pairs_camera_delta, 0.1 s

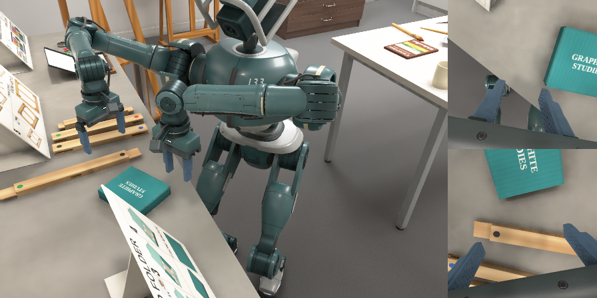R -327 -29 1098, -1 80 59, -58 48 -66, 110. L -112 55 983, -1 80 60, -81 -35 46, 48. Base. Camera 761, 0 -80 -60

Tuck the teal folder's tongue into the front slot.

R: position x=-1 y=-16 z=-2 rotation rx=+0.5 ry=+0.0 rz=-0.1 | L: position x=+8 y=-12 z=-7 rotation rx=+0.4 ry=+0.2 rz=-0.3 grip=+40 | base forward=+0 left=+0 turn_left=+0.0
